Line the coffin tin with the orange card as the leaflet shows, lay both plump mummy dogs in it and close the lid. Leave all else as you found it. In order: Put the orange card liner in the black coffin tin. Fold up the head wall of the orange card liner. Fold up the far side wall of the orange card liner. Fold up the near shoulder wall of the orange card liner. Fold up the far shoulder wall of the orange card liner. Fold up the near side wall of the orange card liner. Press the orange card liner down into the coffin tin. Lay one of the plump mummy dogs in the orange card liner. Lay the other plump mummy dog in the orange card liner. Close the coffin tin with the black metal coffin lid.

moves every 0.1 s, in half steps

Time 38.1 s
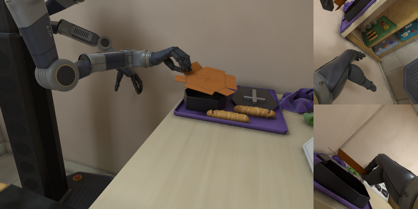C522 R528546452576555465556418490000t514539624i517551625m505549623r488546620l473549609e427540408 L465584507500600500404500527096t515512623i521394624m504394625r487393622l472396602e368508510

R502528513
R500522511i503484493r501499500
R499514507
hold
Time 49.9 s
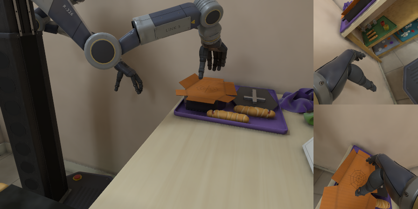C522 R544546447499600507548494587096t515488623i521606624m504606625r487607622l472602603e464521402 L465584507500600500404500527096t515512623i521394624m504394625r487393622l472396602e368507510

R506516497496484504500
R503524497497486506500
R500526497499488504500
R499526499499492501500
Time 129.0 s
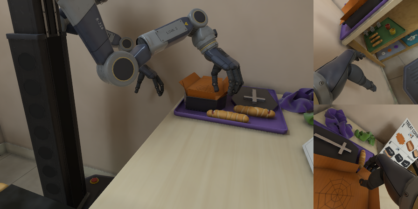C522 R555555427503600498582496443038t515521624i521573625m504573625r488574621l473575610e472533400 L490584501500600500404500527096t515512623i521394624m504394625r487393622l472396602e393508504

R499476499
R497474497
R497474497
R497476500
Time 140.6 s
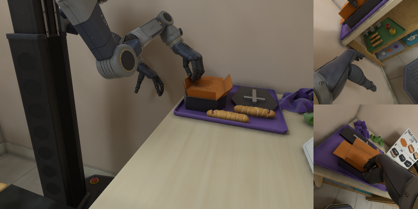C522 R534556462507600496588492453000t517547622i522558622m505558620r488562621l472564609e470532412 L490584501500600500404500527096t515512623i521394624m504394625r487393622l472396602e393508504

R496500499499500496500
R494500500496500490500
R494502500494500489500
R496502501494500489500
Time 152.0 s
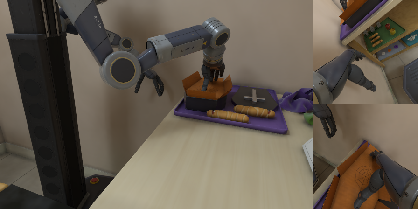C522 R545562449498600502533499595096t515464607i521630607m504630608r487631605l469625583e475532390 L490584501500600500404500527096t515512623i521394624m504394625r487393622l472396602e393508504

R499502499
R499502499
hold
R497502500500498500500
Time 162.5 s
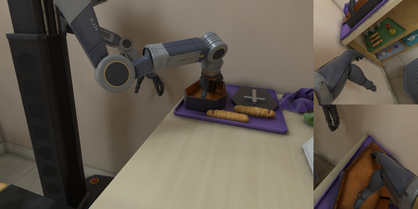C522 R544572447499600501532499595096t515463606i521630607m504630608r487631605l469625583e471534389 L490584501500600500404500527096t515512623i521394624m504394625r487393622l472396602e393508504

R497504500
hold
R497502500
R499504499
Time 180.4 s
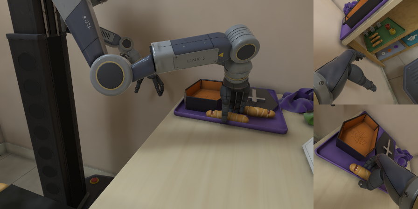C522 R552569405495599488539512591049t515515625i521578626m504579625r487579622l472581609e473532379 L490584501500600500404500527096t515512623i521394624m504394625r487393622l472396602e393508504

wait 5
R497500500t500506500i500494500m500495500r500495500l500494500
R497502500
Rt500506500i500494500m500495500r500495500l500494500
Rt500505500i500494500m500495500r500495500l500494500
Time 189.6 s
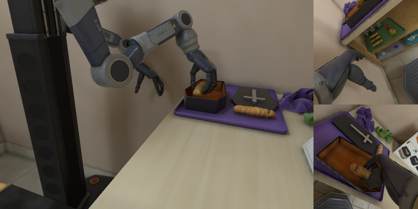C522 R539561445489599505592512463029t515524624i521567626m504568625r487568621l472566609e468535400 L490584501500600500404500527096t515512623i521394624m504394625r487393622l472396602e393508504

R497510497
R497510497
R499510499
R497510500
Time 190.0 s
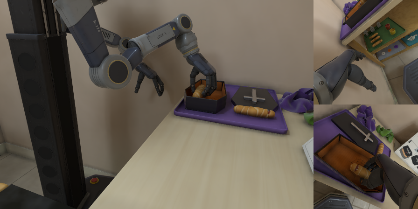C522 R539563444489599505592512463029t515524624i521567626m504568625r487568621l472566609e467536400 L490584501500600500404500527096t515512623i521394624m504394625r487393622l472396602e393508504

R497508500
R497506500
hold
R499498499
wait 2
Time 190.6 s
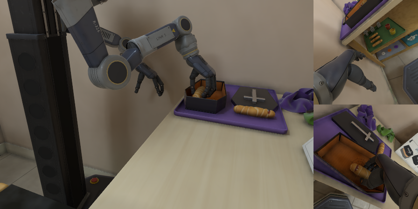C522 R539565445489599505592512463029t515524624i521567626m504568625r487568621l472566609e467536400 L490584501500600500404500527096t515512623i521394624m504394625r487393622l472396602e393508504

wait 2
R499500499
R499502499
R497504500m501497498r501498499
R497504500
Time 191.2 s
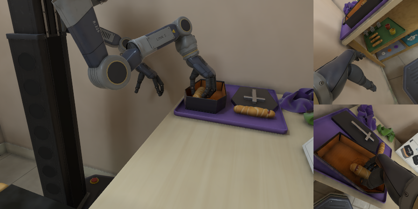C522 R539565445489599505592512463029t515524624i521567626m504568625r487568621l472566609e467536400 L490584501500600500404500527096t515512623i521394624m504394625r487393622l472396602e393508504

hold
R500502500
R499504501
R497504500
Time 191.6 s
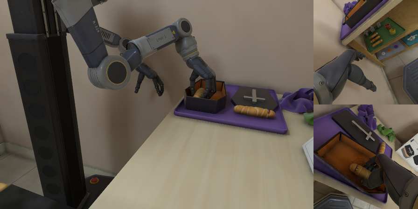C522 R539566445489599505592512463029t515524624i521567626m504568624r488568621l472566609e466536400 L490584501500600500404500527096t515512623i521394624m504394625r487393622l472396602e393508504

hold
R499502499
hold
R497502500
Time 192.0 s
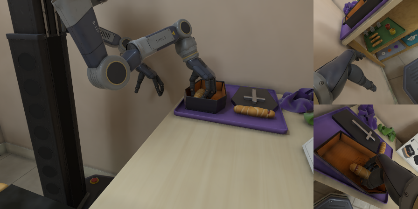C522 R539567445489599505592512463029t515524624i521567626m504568624r488568621l472566609e466536399 L490584501500600500404500527096t515512623i521394624m504394625r487393622l472396602e393508504

R497502500
R497504500
hold
R499502499
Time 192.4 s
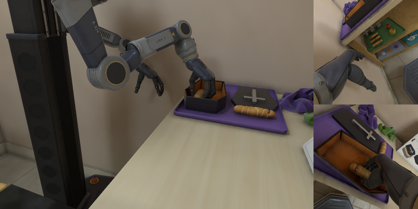C522 R539568445489599505592512463029t515524624i521567626m504568624r488568621l472566609e466536399 L490584501500600500404500527096t515512623i521394624m504394625r487393622l472396602e393508504

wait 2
Rt501510498i499495499m500498500r500499500
Rt500503500i500498500m500499500
Rt500499500i500501500m500501500r500501500l500501500
Rt500498500i500502500m500502500r500502500l500503500
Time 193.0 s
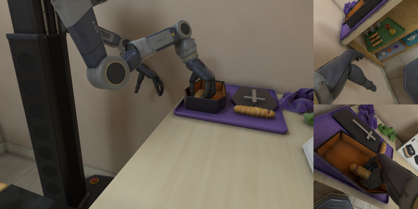C522 R539568445489599505592512463030t515522625i521567626m504568625r488568621l472566609e466536399 L490584501500600500404500527096t515512623i521394624m504394625r487393622l472396602e393508504

Rt500498500i500504500m500504500r500504500l500504500
Rt500497500i500505500m500505500r500505500l500505500
Rt500496499i500509500r500505500l500510500
Rt500498499i500509500
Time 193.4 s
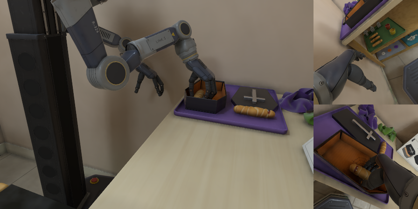C522 R539568445489599505592512463036t515520625i521569625m504573625r488573621l472570609e466536399 L490584501500600500404500527096t515512623i521394624m504394625r487393622l472396602e393508504

Rt500499500i500509500m500501501
hold
Rm500501501
Ri499504501
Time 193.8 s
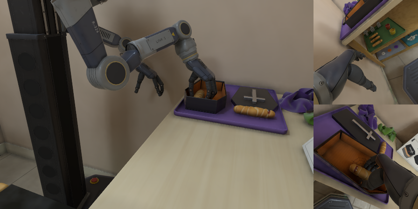C522 R539568445489599505592512463042t515519625i521577625m504575626r488575621l472578609e466536399 L490584501500600500404500527096t515512623i521394624m504394625r487393622l472396602e393508504

hold
Ri499502501
hold
R499496499
R496490499i500501500
R497486500
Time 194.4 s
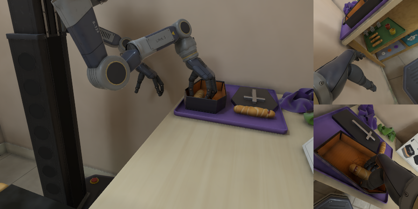C522 R539567445489599505592512463043t515519625i520578626m504575626r488575621l472578609e466536399 L490584501500600500404500527096t515512623i521394624m504394625r487393622l472396602e393508504

R499482501i501497500
R497476500
R499468499
R499464499
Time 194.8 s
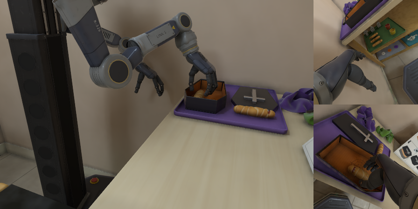C522 R539561445489599505592512463042t515518625i521576626m504575626r488575621l472578609e467536400 L490584501500600500404500527096t515512623i521394624m504394625r487393622l472396602e393508504

R499462499
R497462497
R499464499
R499478499
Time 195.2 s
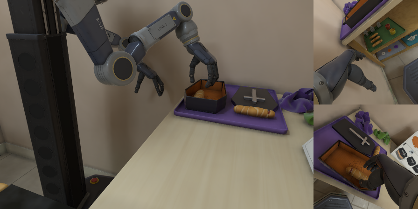C522 R539553445489599505592512463042t515518625i521576626m504575626r488575621l472578609e470534401 L490584501500600500404500527096t515512623i521394624m504394625r487393622l472396602e393508504

hold
hold
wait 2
R503498497499492499500
R508496491500486497500
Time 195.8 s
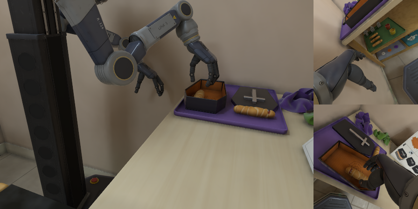C522 R539553445489599504593512465042t515518625i521576626m504575626r488575621l472578609e471534401 L490584501500600500404500527096t515512623i521394624m504394625r487393622l472396602e393508504

R511494489501484496500
R514494486500482494500
R514494486500478494500
R514494486500478494500
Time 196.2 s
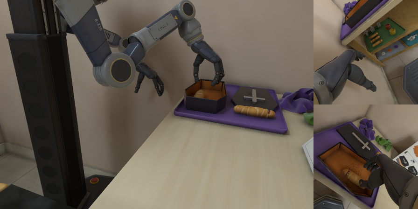C522 R543552442492600503597508479042t515518625i521576626m504575626r488575621l472578609e470535398 L490584501500600500404500527096t515512623i521394624m504394625r487393622l472396602e393508504

R514494486500476494500
R515492484500474494500
R518490484500474494500
R520492483500472494500
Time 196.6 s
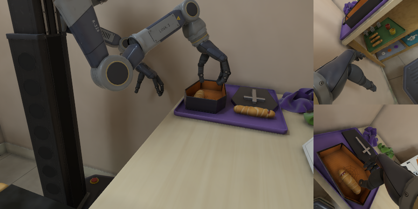C522 R547551439495600502600505498042t515518625i521576626m504575626r488575621l472578609e469535395 L490584501500600500404500527096t515512623i521394624m504394625r487393622l472396602e393508504

R522492480501472493500
R522492480501470493500
R521492481501470493500
R520492480500470492500
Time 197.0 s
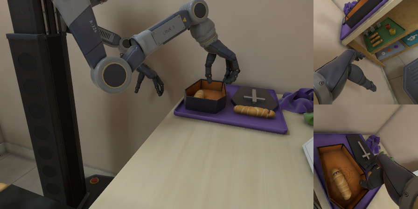C522 R552549435500600501598500520042t515518625i521576626m504575626r488575621l472578609e469535392 L490584501500600500404500527096t515512623i521394624m504394625r487393622l472396602e393508504

R522492480500468492500
R522494480501468493500e511494477
R524498478503468494500
R524504476503468494500
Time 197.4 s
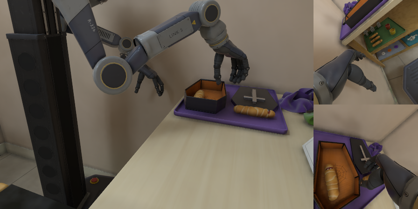C522 R558548430505600502590495543042t515518625i521576626m504575626r488575621l472578609e471534387 L490584501500600500404500527096t515512623i521394624m504394625r487393622l472396602e393508504

R525508477504470496500
R525508477504470496500
R524508476506470494500
R524508476506470494500
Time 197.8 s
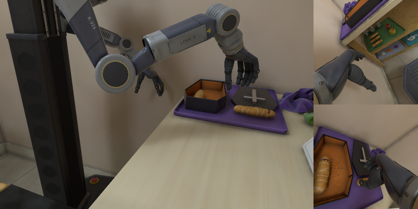C522 R564550426507600507577490563042t515518625i521576626m504575626r488575621l472578609e474532384 L490584501500600500404500527096t515512623i521394624m504394625r487393622l472396602e393508504

R522508477504470496500
R522508477504472496500
R521508479506474494500
R521510481504474496500
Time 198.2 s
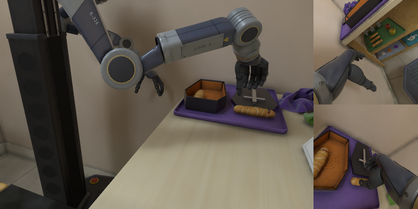C522 R569552421508599512562485577042t515518625i521576626m504575626r488575621l472578609e479529381 L490584501500600500404500527096t515512623i521394624m504394625r487393622l472396602e393508504

R520508483504474496500
R518506484504476496500
R518506484503480497500
R515506484503482497500
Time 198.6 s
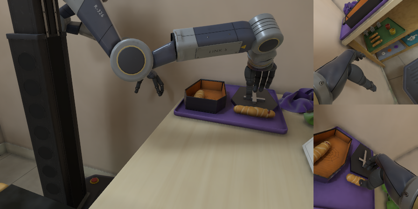C522 R573554418508598516548482586042t515518625i521576626m504575626r488575621l472578609e486523379 L490584501500600500404500527096t515512623i521394624m504394625r487393622l472396602e393507504

R513506487503482497500
R510506490503484497500
R506502494
hold
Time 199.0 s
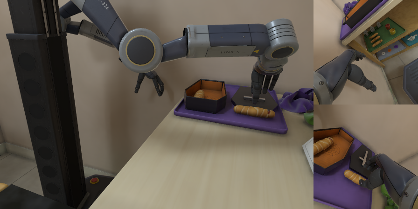C522 R576556415508598519537479591042t515518625i521576626m504575626r488575621l472578609e490519378 L490584501500600500404500527096t515512623i521394624m504394625r487393622l472396602e393507504

hold
R497498500
R497500500
R497508500
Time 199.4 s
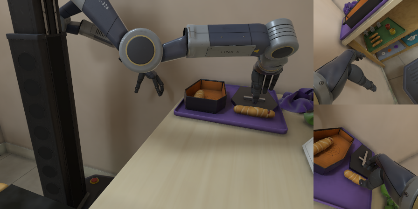C522 R576556415508598519537479591042t515518625i521576626m504575626r488575621l472578609e490519378 L490584501500600500404500527096t515512623i521394624m504394625r487393622l472396602e393507504

R499518499
R497522497
R497520497
R497520497
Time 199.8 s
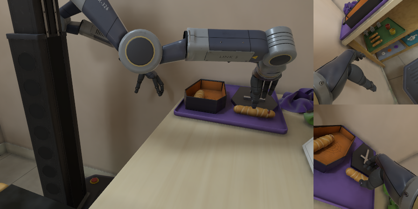C522 R576560415508598519537479591042t515518625i521576626m504575626r488575621l472578609e490519378 L490584501500600500404500527096t515512623i521394624m504394625r487393622l472396602e393507504

R497520500
R496520499
R496520499
hold
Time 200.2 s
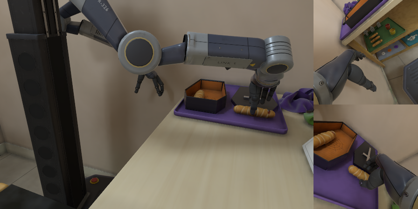C522 R576565415508598519537479591042t515518625i521576626m504575626r488575621l472578609e489520379 L490584501500600500404500527096t515512623i521394624m504394625r487393622l472396602e393507504

R497502500
hold
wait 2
R500500500
R500504500
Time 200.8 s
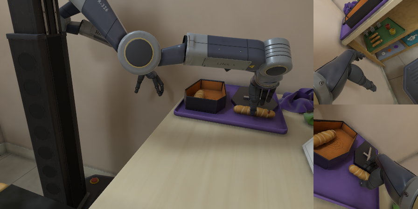C522 R576565415508598519537479591042t515518625i521576626m504575626r488575621l472578609e489520379 L490584501500600500404500527096t515512623i521394624m504394625r487393622l472396602e393507504

R500504500
R500504500
R499504501500502500500
R497504500
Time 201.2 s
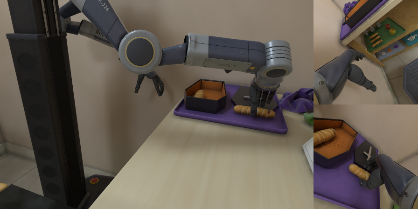C522 R576567415508598519537479590042t515518625i521576626m504575626r488575621l472578609e489520379 L490584501500600500404500527096t515512623i521394624m504394625r487393622l472396602e393507504

R497504500
R500504500
R500504503
R499504501
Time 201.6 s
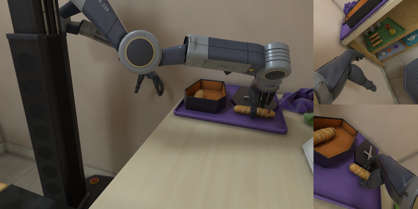C522 R576568415508598519538479590042t515518625i521576626m504575626r488575621l472578609e490520379 L490584501500600500404500527096t515512623i521394624m504394625r487393622l472396602e393507504

hold
hold
Rt500505500i500494500m500495500r500496500l500495500
Ri500493500m500494500l500494500
Rt500505500i500493500r500496500
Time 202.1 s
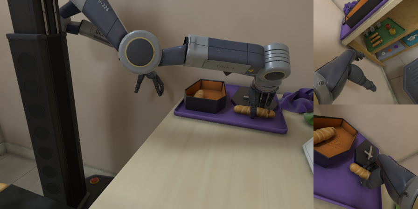C522 R576568415508598519538479590035t515521625i521571626m504571626r488572621l472574609e489520380 L490584501500600500404500527096t515512623i521394624m504394625r487393622l472396602e393507504

Rt500505500i500493500m500494500r500496500l500494500
Rt500505500i500493500m500494500r500496500l500495500
Rt500502499i500497499m500499499r500492500l501493500
Rt501508498i499496498m500499498
